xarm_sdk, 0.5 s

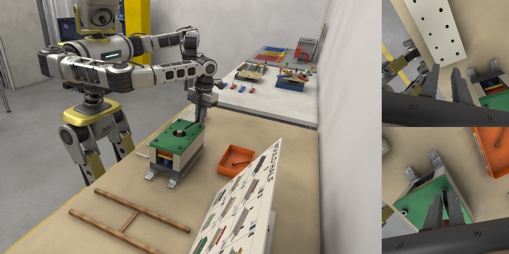R 544 -1 1010, -1 -5 -100, 97 -23 1, 11. L 389 181 1052, 0 0 -100, 85 -53 0, 22. Base. Camera 889 -780 1436, -39 79 -47, 88 47 6
right.set_servo_cartesian([544.2, -1.0, 1010.3, 179.7, 3.0, 76.5])
right.set_gripper_position(87)
left.set_servo_cartesian([388.9, 180.9, 1051.8, -179.9, 0.1, 57.8])
left.set_gripper_position(166)
base.move(0.0, 0.0, 0.0)

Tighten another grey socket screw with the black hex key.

right.set_servo_cartesian([532.3, -53.6, 1008.9, 179.6, 0.7, 78.5])
left.set_servo_cartesian([388.8, 180.7, 1051.8, -179.9, 0.1, 57.8])
base.move(-0.1, -0.1, 0.0)
